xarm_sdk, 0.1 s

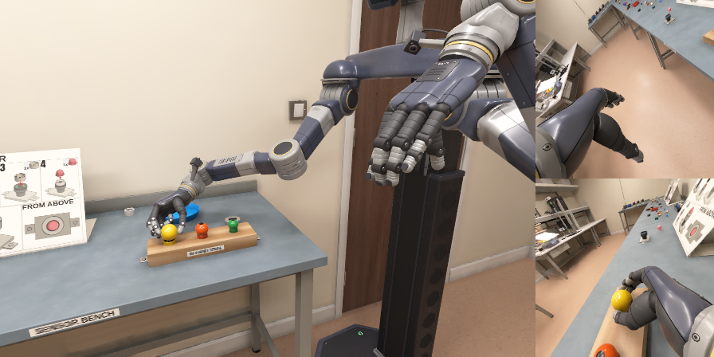R 663 -179 71, 14 80 -59, 99 -13 5, 38, tips 15 19 124, 24 72 125, 7 72 125, -10 41 57, -22 41 52. L 396 337 334, 0 0 -100, -100 0 0, 96, tips 15 12 123, 21 -106 124, 4 -106 125, -13 -107 122, -28 -104 102. Base. Camera 737 610 439, -41 -86 -29, -90 43 -2
right.set_servo_cartesian([662.8, -178.7, 71.3, 175.5, -53.8, 86.0])
right.set_gripper_position(337)
right.move_thumb(15.3, 19.1, 124.2)
right.move_index(23.7, 72.1, 125.5)
right.move_middle(6.7, 72.2, 125.1)
right.move_ring(-9.8, 41.5, 56.8)
right.move_little(-21.6, 40.8, 51.9)
left.set_servo_cartesian([395.6, 336.9, 333.5, 179.9, -0.1, -90.0])
left.set_gripper_position(850)
left.move_thumb(15.1, 12.0, 123.1)
left.move_index(21.1, -105.7, 124.2)
left.move_middle(4.0, -106.2, 125.3)
left.move_ring(-12.5, -106.9, 121.5)
left.move_little(-28.1, -104.4, 102.2)
base.move(0.0, 0.0, 0.0)

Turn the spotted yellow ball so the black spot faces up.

right.set_servo_cartesian([663.7, -178.1, 74.4, 176.1, -49.7, 86.2])
right.set_gripper_position(208)
right.move_thumb(15.9, 30.1, 122.3)
right.move_index(22.8, 65.8, 124.4)
right.move_middle(6.6, 66.0, 123.4)
right.move_ring(-9.8, 41.8, 56.0)
right.move_little(-21.4, 41.1, 51.6)
base.move(0.2, 0.0, 0.0)
